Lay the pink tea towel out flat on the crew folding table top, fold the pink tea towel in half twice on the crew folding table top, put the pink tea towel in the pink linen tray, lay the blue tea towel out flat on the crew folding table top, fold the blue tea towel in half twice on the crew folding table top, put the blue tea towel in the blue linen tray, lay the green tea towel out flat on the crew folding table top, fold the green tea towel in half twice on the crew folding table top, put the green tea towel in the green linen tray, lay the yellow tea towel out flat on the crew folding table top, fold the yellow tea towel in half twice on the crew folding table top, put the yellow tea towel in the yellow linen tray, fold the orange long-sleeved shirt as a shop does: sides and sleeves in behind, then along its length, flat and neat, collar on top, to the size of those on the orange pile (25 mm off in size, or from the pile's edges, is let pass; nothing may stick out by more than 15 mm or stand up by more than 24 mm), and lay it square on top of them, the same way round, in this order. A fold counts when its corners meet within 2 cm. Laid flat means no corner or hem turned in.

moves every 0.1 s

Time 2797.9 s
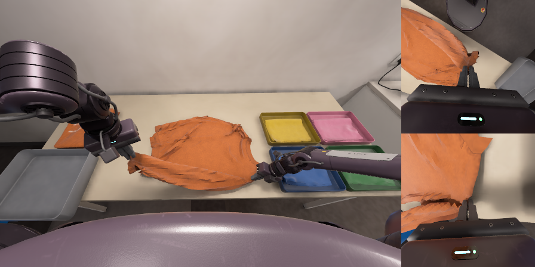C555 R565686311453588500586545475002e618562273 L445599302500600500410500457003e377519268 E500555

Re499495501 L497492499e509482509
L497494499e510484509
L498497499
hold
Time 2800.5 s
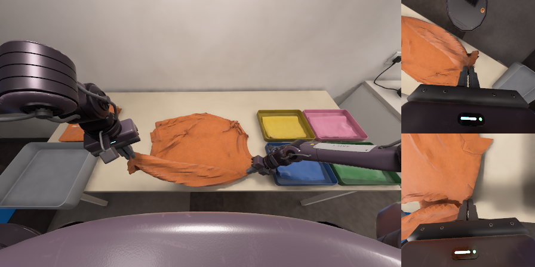C555 R562687322453588500585545474002e613564281 L445599302501600500410500457003e377519268 E500555

R495500512 B487494502
R495501512 B486494502
R494501513 B486494502
R494500512 B485494502
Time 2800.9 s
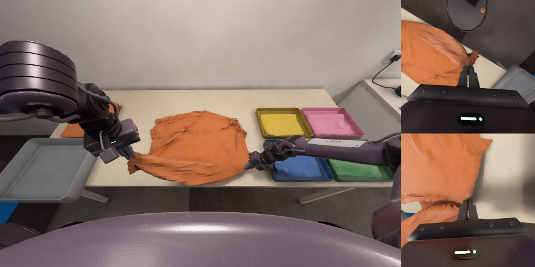C555 R560688328453588500585545473002e610566284 L445599302500600500410500457003e377519268 E500555

R494499513501501500500 B485493502
R494500514 B485493503
R495500513 B485493503
R494501513 B484493502
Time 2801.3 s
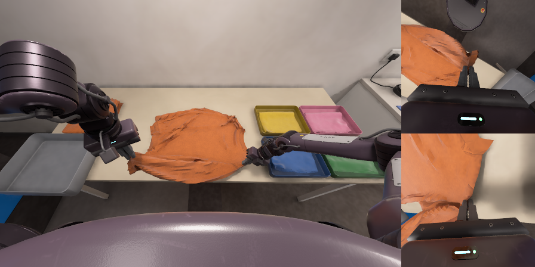C555 R558687333453588501585546473002e608567287 L445599302500600500410500457003e377519267 E500555

R494500514500501500500 B484493502
R494500514e491500509 B485494503
R494500513 B485494503
R494500514 B485493502
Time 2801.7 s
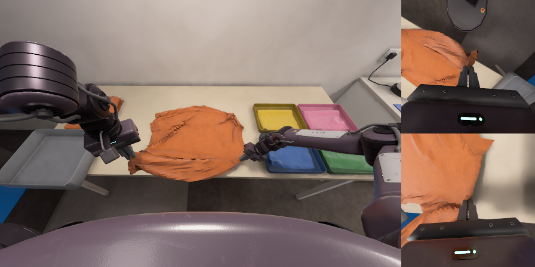C555 R555688340453588502584545472002e603568292 L445599302501600500410500457003e377519269 E500555

R495500514 B485494502
R496500513500501500500 B485495502
R496501513 B486495502
R496501513 B486495502
